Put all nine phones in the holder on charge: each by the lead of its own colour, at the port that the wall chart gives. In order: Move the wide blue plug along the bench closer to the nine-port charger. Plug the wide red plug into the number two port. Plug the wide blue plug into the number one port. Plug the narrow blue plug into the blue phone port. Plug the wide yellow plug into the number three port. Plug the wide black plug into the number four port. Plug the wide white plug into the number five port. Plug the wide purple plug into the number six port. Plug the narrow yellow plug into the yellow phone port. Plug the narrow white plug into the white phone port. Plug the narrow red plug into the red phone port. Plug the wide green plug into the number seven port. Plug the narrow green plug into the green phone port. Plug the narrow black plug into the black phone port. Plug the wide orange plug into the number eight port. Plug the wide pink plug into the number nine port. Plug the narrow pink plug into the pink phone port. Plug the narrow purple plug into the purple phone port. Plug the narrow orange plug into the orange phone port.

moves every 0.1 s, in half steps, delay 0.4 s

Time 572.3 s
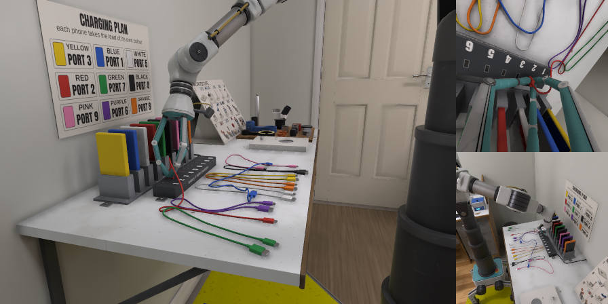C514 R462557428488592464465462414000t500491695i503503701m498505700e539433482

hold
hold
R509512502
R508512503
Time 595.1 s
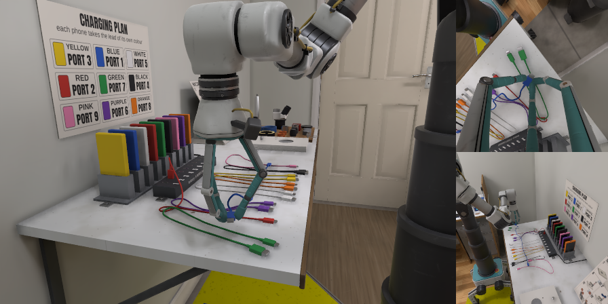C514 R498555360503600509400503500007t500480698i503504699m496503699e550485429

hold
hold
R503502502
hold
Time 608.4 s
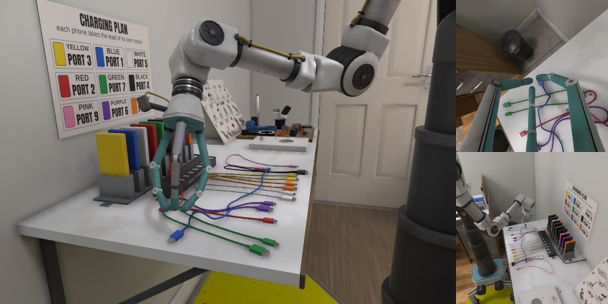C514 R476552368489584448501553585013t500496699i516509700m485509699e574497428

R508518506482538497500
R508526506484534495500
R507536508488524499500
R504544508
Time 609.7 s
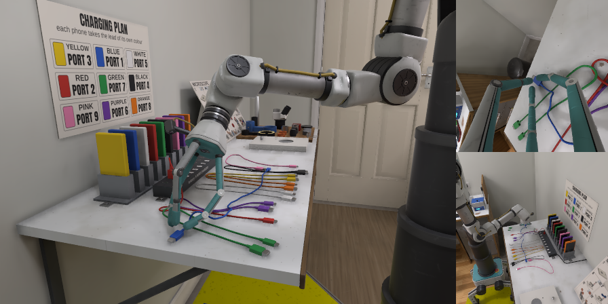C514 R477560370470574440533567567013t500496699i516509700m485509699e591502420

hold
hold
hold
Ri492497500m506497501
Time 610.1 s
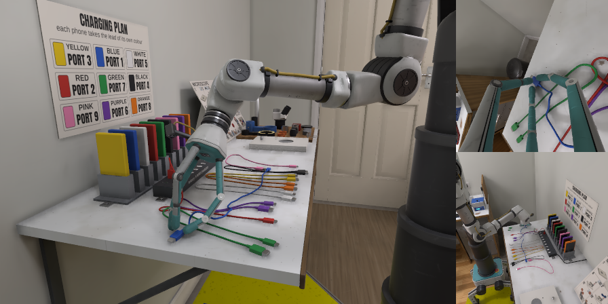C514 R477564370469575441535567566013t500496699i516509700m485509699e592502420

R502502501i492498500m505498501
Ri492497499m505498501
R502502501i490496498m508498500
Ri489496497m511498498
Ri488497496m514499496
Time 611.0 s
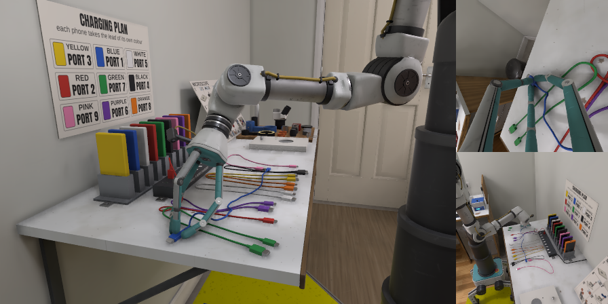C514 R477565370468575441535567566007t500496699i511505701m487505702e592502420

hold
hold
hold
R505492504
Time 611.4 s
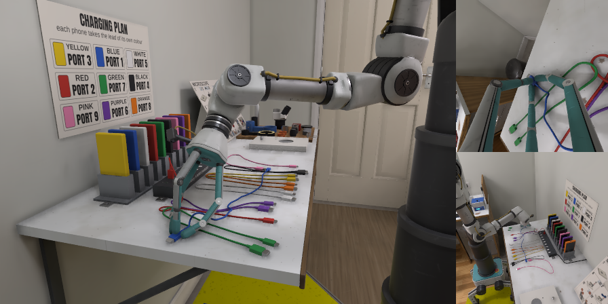C514 R477565370468574441535567566008t500496699i512507700m488507701e592502420

R505484506
R505474506
R505474506
R504480505
hold
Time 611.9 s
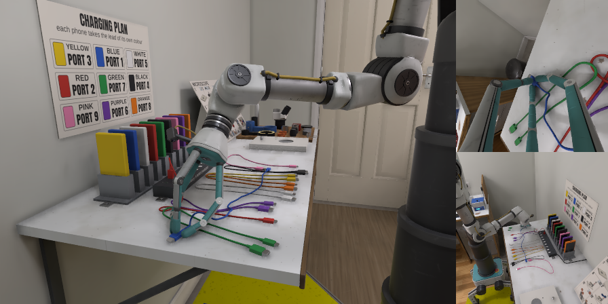C514 R477564370469575441535567566010t500496699i512509700m488510701e592502420

hold
hold
hold
hold
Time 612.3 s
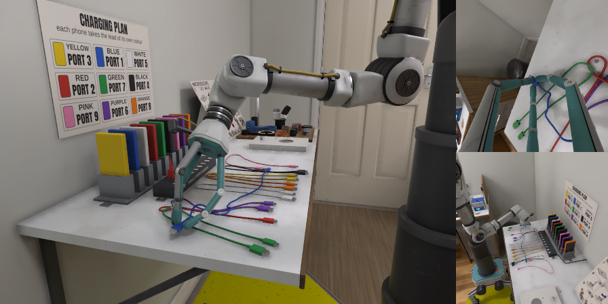C514 R478560371468575441535567566010t500496699i512509700m488510701e593502421

R508486509512490504500
R515470516523480510500
R520458523533472512500
R522458527535470514500
R521462528535470514500
R519466532535470514500
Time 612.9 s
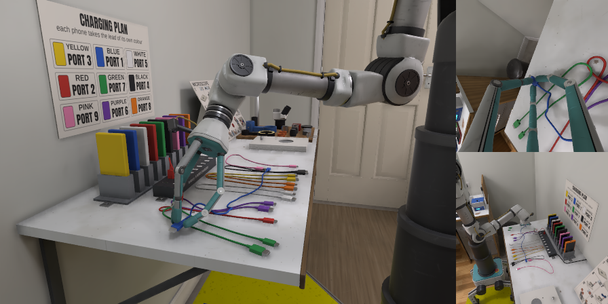C514 R478559372469576443533565569010t500496699i512509700m488510701e593502422

R518472533535470514500
R516476535535472514500
R515482536535472514500e483488542
R513484540535470514500
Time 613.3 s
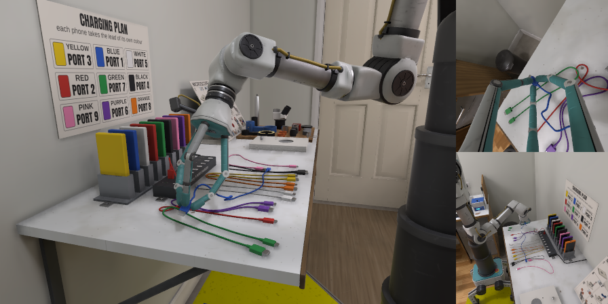C514 R481552377472584455514551585010t500496699i512509700m488510701e592501429

R512488541536470512500
R513490542534470511500
R513490542535472514500
R513492542535472514500
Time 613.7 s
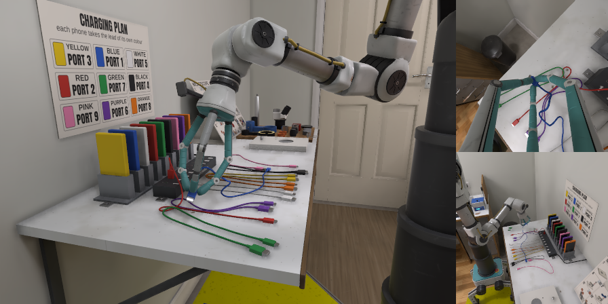C514 R484548385471591470493529595010t500496699i512509700m488510701e591500436

R515494544535470514500
R513494542535470514500
R510496543535470514500
R510500543535472514500
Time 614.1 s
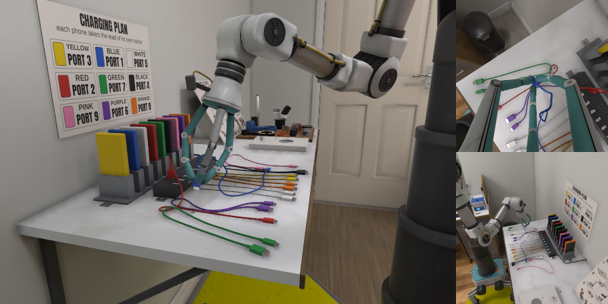C514 R486546393468593484475507596010t500496699i512509700m488510701e591498443

R509504542535472514500
R508508543535472514500e499482542
R504512545535470514500
R499516544535470514500
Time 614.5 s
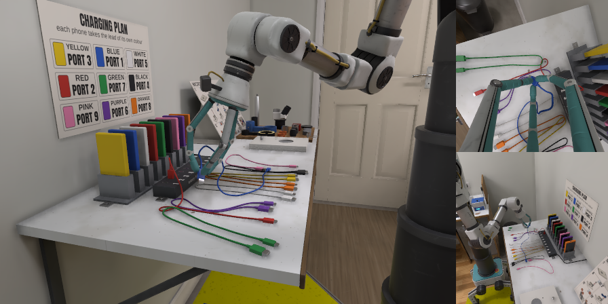C514 R487545400463593496460488591010t500496699i512509700m488510701e591496450

R498522543535470514500
R498524543535470514500
R496528545536470515500
R494530545536470515500
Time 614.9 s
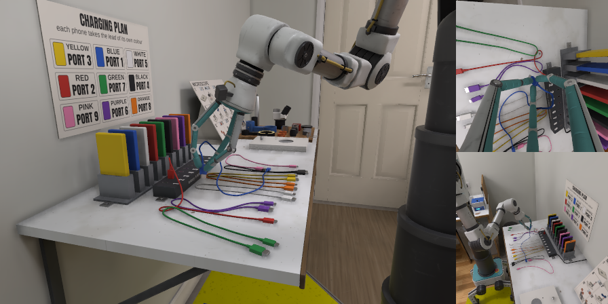C514 R487547409454588510446464576010t500496699i512509700m488510701e592492458

R492532547535472514500
R491532546534472515500
R491534546532472514500e500482530
R490536540530474513500
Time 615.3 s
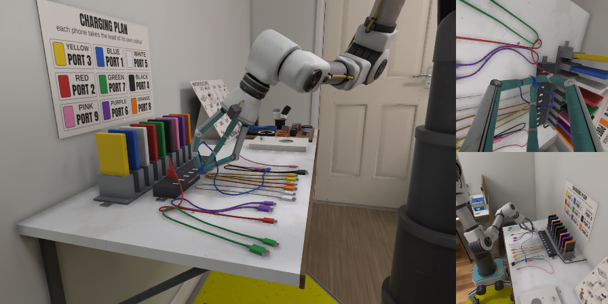C514 R485550416446582518438447558010t500496699i512509700m488510701e594490463

R486536532521482508500
R484534521511490506500
R487524510503496502500
hold
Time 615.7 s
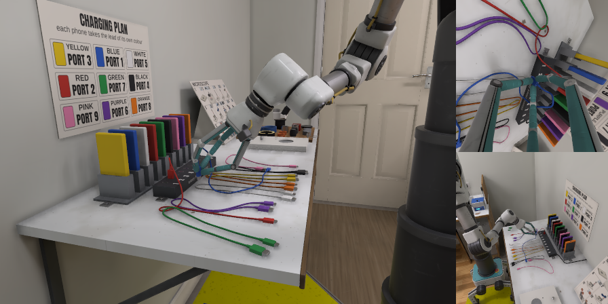C514 R483555424436573524435432535010t500496699i512509700m488510701e595487468

hold
hold
hold
R495504504501498506500
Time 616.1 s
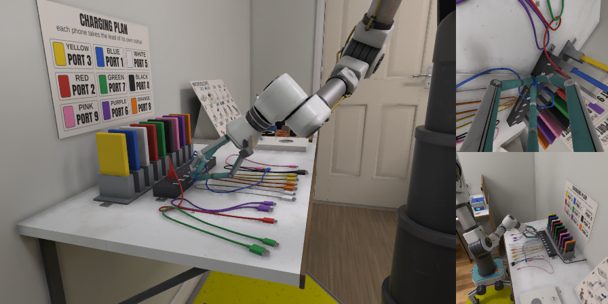C514 R480560428432569525436428525010t500496699i512509700m488510701e595487468

R491506506503494510500
R487508508504494511500
R487506508503494510500
R488504506
R489502504
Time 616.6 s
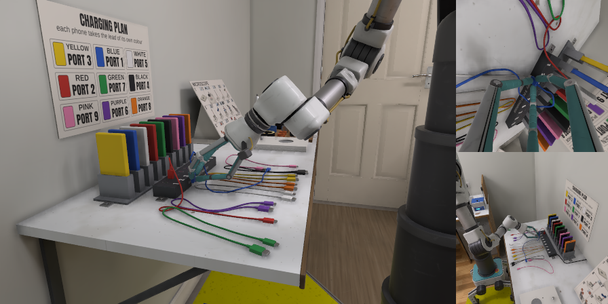C514 R479560428431568525437426524010t500496699i512509700m488510701e595487468

R489500504
R489500504
R489500504i496496500
Rt500502499i494495499
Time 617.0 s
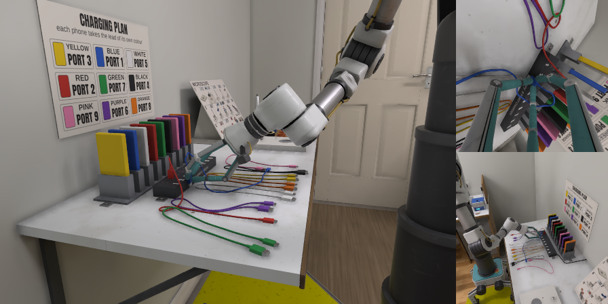C514 R476560429427564524439424522010t500496699i512508700m488510701e595487468

Rt500503499i492496499
Rt500505499
Rt500507498i492498499m512502497
Rt500509498i494499499
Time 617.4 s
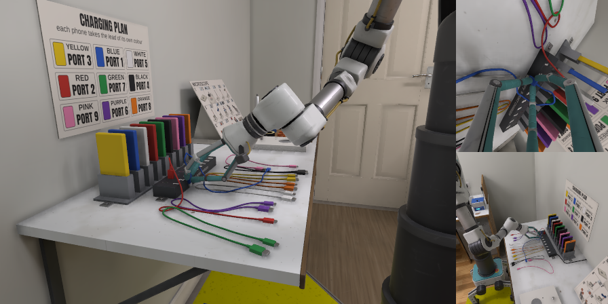C514 R476560429427564524439424522009t500494699i513505700m489508700e594487468

R489502504
R488502506
hold
Rt500500499
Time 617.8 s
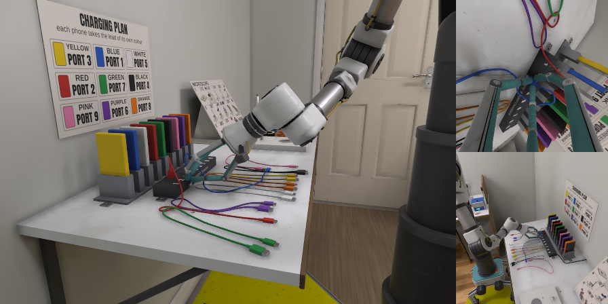C514 R476560429427565524439424522008t500496699i513505700m489509700e594487468

Ri495499499
Rt500501498
Rt500503498i495501500m512502497
R489504504t500505498i505503500m495503500
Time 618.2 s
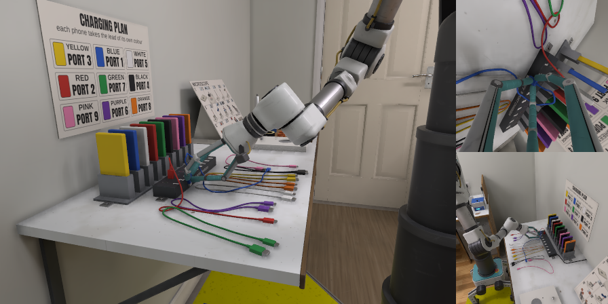C514 R476560429427565524439424522009t500496699i513505700m489509700e594487468

Rt500507499i507504500m493504500
Rt500505501
Ri509506502
Rt500504501i508505503m501499500
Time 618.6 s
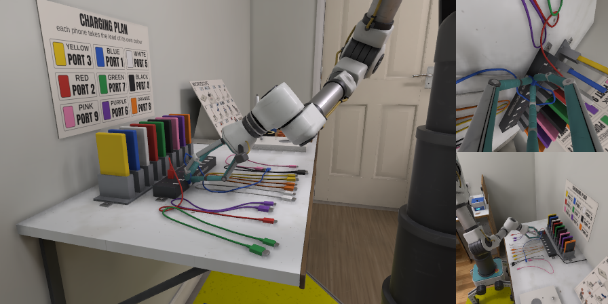C514 R475560429427565523439424522011t500494698i514504699m487510700e594487468

Rt500505500i503502502m502498500
Rt500506499i499499502
Rt500507498i496497501m501499500
Rt500508496i495496501m501500500
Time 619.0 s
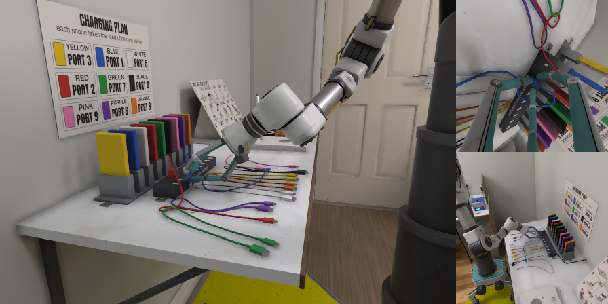C514 R476560429428565523439424522019t500495700i520508700m483512700e594487468

Rt500506496i494495500
Ri493495499
Rt500507496i494495498
Rt500508497
Rt500507499i499499499
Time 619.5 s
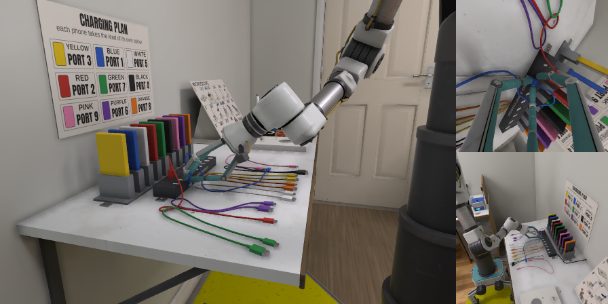C514 R476560428427565523439424522015t500495699i517506701m485511700e594487468

R490500510501502498500t500504501i503501500
R487496510497502488500t500504501i506503500
R480492510492502474500t500504501i506504501e453484512
R476490512490502463500t500503501i502502501
R472490511488500459500t500504500i499500500
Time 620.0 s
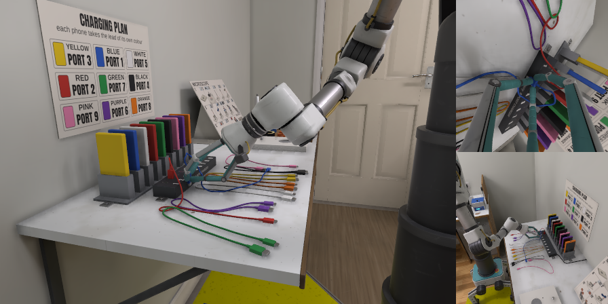C514 R476560428428565523439424522011t500497698i514503699m485511700e594487468

R468492513488500456500i497499500
R468494513488500459500t500506499i496500501
R472496511492500471500i495500502
R480500510i497500502
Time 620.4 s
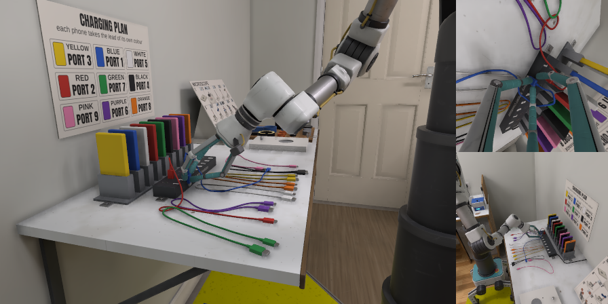C514 R475559429439576520428435525017t500493700i519506699m485511700e587484471

Ri500500501
Rt500511497i503499499
Ri506499498
Rt500509497i494498499m503496500
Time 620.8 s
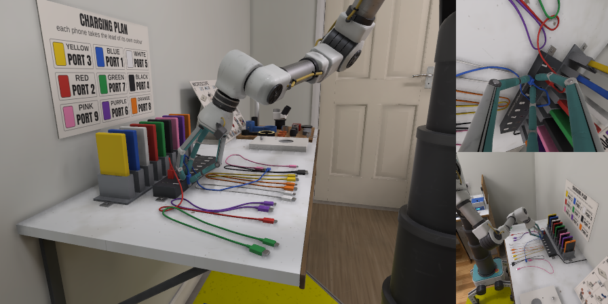C514 R473559429457589514416455529018t500487703i514506701m485511700e578481472

R491506508i494500500m505495500
Rt500509497m505495499
R493508510t500509497i495497500m505496499
Rt500508497i495497500m505496499
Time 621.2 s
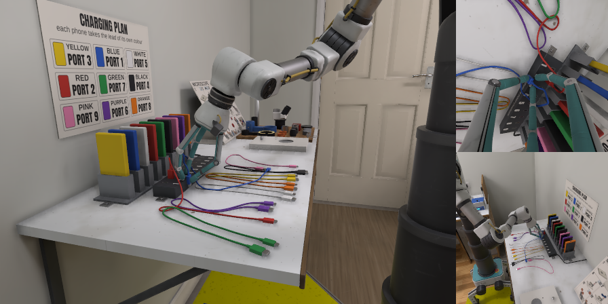C514 R473559429458590514415456529020t500486703i516506699m485511700e577481472

Rt500508497i495497500m504497500
Rt500507497i495497499m504497500
Rt500507498i495496500m504497500
Rt500506498i495496500m504497500
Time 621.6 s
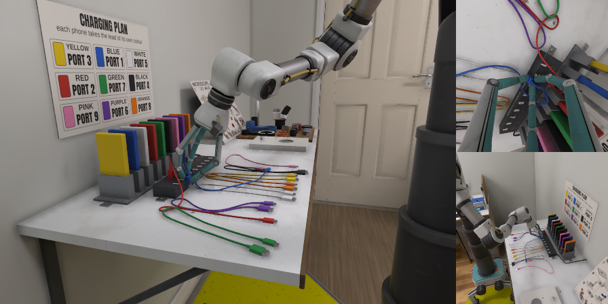C514 R473559429458590514415455529012t500484702i510506700m491506700e577481472

Rt500506498i495496500m504497500
Rt500506498i494496499m505497500
R500510507t500506498i494496499m506497499
R504510505t500505498i494496499m506497499
